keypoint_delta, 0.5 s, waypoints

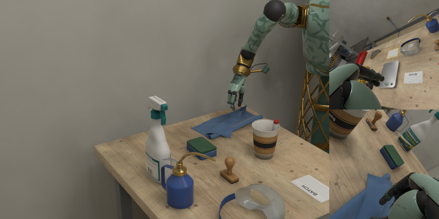R 243 761 1645, 5 100 4, -67 7 -74, 13, tips 13 21 104, 13 58 105, 6 36 62. L 518 441 1479, 0 100 0, 27 0 96, 81, tips 13 10 103, 18 -89 104, 3 -89 105. Camera 1739, -1 42 91, 100 3 0

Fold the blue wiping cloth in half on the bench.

R516524413402487533417483523t500500500i500500500m500500500 L500500500499500500499500500
